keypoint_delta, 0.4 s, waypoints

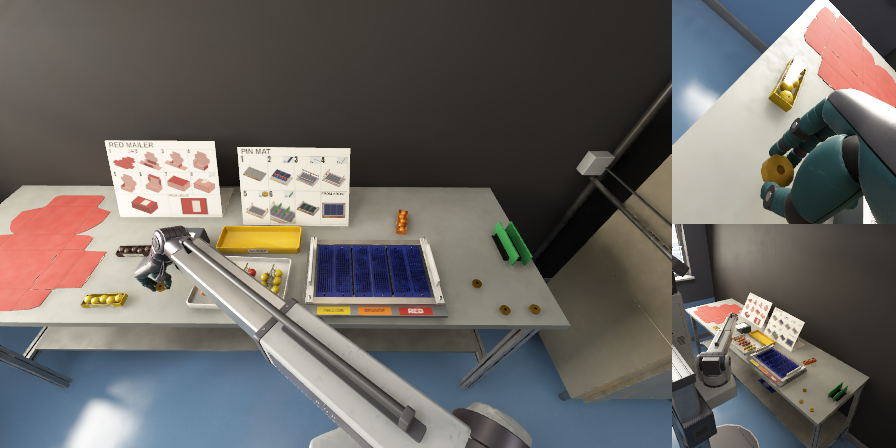R -540 768 479, 0 100 0, -100 0 0, 21, tips 15 28 121, 23 64 123, 6 63 122, -8 29 73, -17 28 66. Base. Head 1 46. Camera 832, 0 72 70, 100 0 0

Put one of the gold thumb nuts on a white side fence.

R539454519485499499515499499t503525490i498487497m500488495r500500497l502501502 B500500500 E500500
